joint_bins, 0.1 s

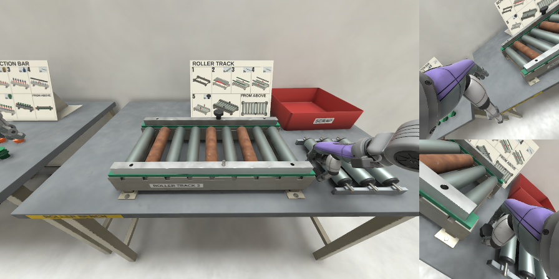R joints 128 87 -99 125 -115 55 -140, 479 -323 849, 0 0 -100, 99 11 0, 19, tips 14 23 124, 15 70 125, 6 45 63, -10 43 56. L joints 22 76 60 128 89 -103 27, 366 386 1031, 0 0 -100, -100 0 0, 96, tips 15 12 123, 21 -106 124, 4 -106 125, -13 -107 122. Torso joints 303. Base. Head 0 39. Camera 204 0 1196, 78 0 -63, 0 -100 0

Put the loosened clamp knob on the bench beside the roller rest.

128 128 128 128 128 128 128 11 128 126 130 127 130 130 128 128 128 128 128 128 128 128 128 128 128 128 128 255 128 128 128 128 128 128 128 128 128 128 128 128 128 128 128 128 128 128
